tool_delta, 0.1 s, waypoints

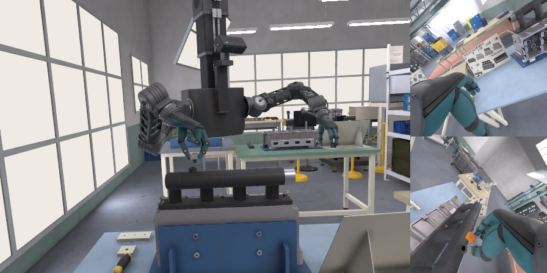R -41 163 863, 7 97 -25, 100 -8 -2, 18, tips 16 30 124, 23 63 125, 6 63 125, -10 43 55. L 580 235 1372, -1 100 0, -21 0 98, 80, tips 15 1 124, 23 -95 125, 6 -95 126, -10 -40 66. Base. Camera 583, -1 12 99, 100 5 0

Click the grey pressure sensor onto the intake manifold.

R505494502500500500486t503529488i498485495m499486494r500500500 L499499499499500499499t500500500i500500500m500500500r500500500 B500500500
